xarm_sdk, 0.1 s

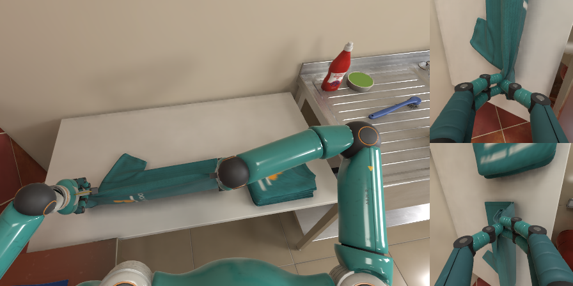R 429 35 151, 47 9 -88, -86 -15 -48, 0, tips 0 -6 142, 12 5 144, -12 7 145. L 357 450 151, 47 9 -88, -86 -15 -48, 0, tips 0 7 143, 12 -7 144, -12 -6 144. Base. Camera 34 57 842, 60 0 -80, 1 -100 0
right.set_servo_cartesian([428.7, 35.3, 151.2, -151.3, 0.2, -80.0])
right.set_gripper_position(0)
right.move_thumb(0.0, -5.5, 142.4)
right.move_index(11.5, 4.6, 144.2)
right.move_middle(-11.5, 7.0, 144.7)
left.set_servo_cartesian([356.9, 449.5, 151.1, -151.4, 0.2, -79.8])
left.set_gripper_position(0)
left.move_thumb(0.0, 7.3, 142.7)
left.move_index(11.5, -6.7, 144.4)
left.move_middle(-11.5, -6.3, 144.5)
base.move(0.0, 0.0, 0.0)

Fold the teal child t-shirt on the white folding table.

right.set_servo_cartesian([436.0, 36.7, 156.3, -150.8, 0.1, -80.0])
right.move_thumb(0.0, 12.7, 131.0)
right.move_index(11.5, -9.9, 136.4)
right.move_middle(-11.5, -10.1, 136.5)
left.set_servo_cartesian([363.1, 451.0, 156.2, -151.0, 0.1, -79.8])
left.move_thumb(0.0, -12.4, 131.0)
left.move_index(11.5, 8.7, 136.9)
left.move_middle(-11.5, 8.7, 137.1)
